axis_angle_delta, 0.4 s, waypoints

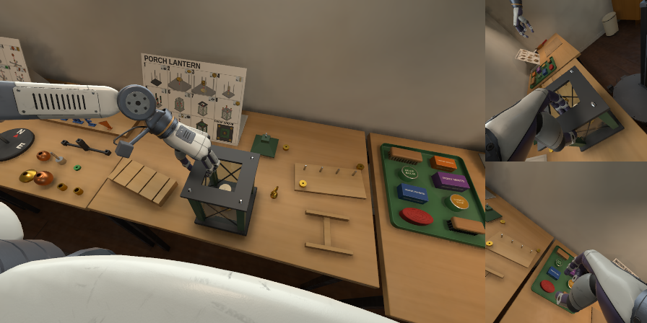R 416 -407 1107, 0 0 -100, 100 -2 0, 22, tips 15 21 124, 15 73 125, 6 43 74, -10 40 66, -21 40 59. L 395 203 974, 1 -3 -100, -1 100 -3, 36, tips 15 -20 124, 24 -72 126, 7 -72 125, -10 -43 56, -22 -42 51. Base. Head 14 55. Camera 120 17 1455, 56 14 -82, 24 -97 0

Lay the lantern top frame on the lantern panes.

right position: 0.0 0.0 0.0; gripper: 2.2; thumb: 0.0 0.0 0.0; index: 0.0 0.0 0.0; middle: 0.0 0.1 0.0; ring: 0.0 0.0 -0.1; little: 0.0 0.0 0.0
left position: 0.0 0.1 -0.7; rotation: -0.99 0.06 -0.16 0.1; gripper: 2.1; thumb: 0.3 -2.5 -0.7; index: -0.2 1.4 -0.3; middle: -0.1 1.3 -0.5; ring: 0.0 0.0 0.0; little: 0.1 0.0 0.0
base: 0.0 0.0 0.0
